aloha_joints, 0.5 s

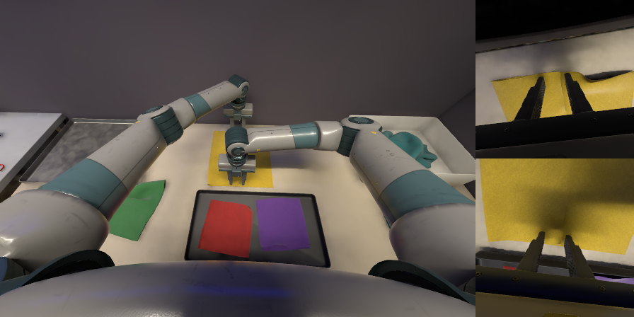R joints 67 16 -94 111 -114 88 -83, 453 14 17, -1 0 -100, -1 -100 0, 39. L joints 68 3 -74 50 64 -87 44, 735 20 16, 0 1 -100, -1 -100 0, 40. Torso joints 750. Base. Camera 129 2 664, 56 2 -83, 3 -100 0
[1.187, 0.060, -1.296, 0.879, 1.114, -1.511, 0.772, 0.31, 1.173, 0.272, -1.644, 1.935, -1.991, 1.541, -1.449, 0.31, 0.750, 0.000, 0.000, 0.000]

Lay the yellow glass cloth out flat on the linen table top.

[1.182, 0.053, -1.296, 0.856, 1.110, -1.498, 0.758, 0.31, 1.166, 0.273, -1.650, 1.921, -2.001, 1.529, -1.459, 0.31, 0.750, 0.000, 0.000, 0.000]
